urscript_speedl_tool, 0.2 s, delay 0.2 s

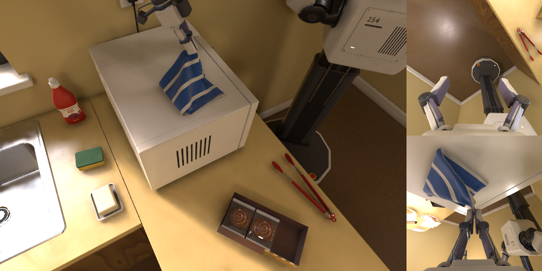R -16 451 592, 45 89 -11, 23 0 97, 3. L 767 444 276, 0 100 0, -96 0 27, 96. Camera 844, 3 84 55, 100 -4 0

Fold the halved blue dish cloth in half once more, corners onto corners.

speedl(in_tool([0.000, 0.000, 0.000, 0.00, 0.00, 0.00]), a=5) # right
rq_move(248) # right
speedl(in_tool([0.000, 0.000, 0.000, 0.00, 0.00, 0.00]), a=5) # left
rq_move(0) # left
